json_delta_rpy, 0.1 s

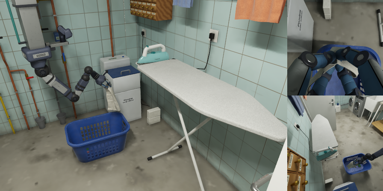R 503 -94 629, 64 -12 -76, -66 -59 -46, 0, tips 0 -9 147, 12 -1 148, 0 7 150, -10 2 148. Base. Camera -325 -1687 1466, 54 70 -47, 78 -62 -2

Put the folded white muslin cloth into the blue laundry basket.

{"arm": {"position": {"x": -0.1, "y": 0.0, "z": -8.2}}}
